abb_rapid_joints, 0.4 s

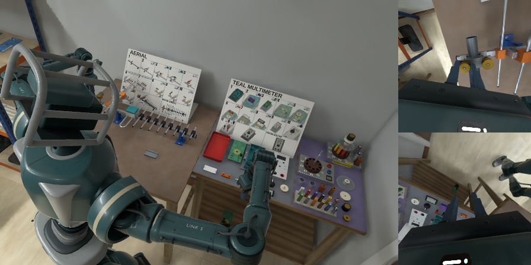R joints 110 66 -111 96 98 -87 141, 461 -381 182, 0 0 -100, -92 39 0, 32. L joints 41 85 -41 87 86 -90 1, 389 553 130, 0 0 -100, 0 -100 0, 23. Torso joints 437. Base. Camera -141 -558 1056, 57 42 -71, 68 -73 11
T_ROB_R: MoveAbsJ [109.8,66.1,-110.7,95.7,97.7,-86.8,140.7], vmax, fine, tool0;
T_ROB_R: g_MoveTo 31.7;
T_ROB_L: MoveAbsJ [40.7,84.6,-40.7,87.3,85.8,-89.9,0.6], vmax, fine, tool0;
T_ROB_L: g_MoveTo 23.1;
Set_torso [437.3];
Set_base [0.0,0.0,0.0];

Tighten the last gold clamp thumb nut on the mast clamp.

T_ROB_L: MoveAbsJ [40.4,84.7,-40.4,87.5,85.8,-89.9,-5.7], vmax, fine, tool0;
T_ROB_L: g_MoveTo 16.7;
